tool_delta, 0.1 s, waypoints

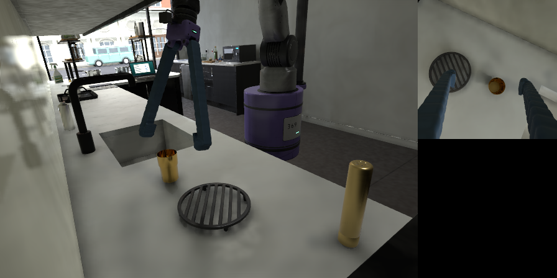R -119 241 634, -19 95 -27, -80 1 60, 190. Camera 383, -2 36 93, 100 7 0

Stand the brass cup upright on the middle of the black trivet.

R494524500498500503500
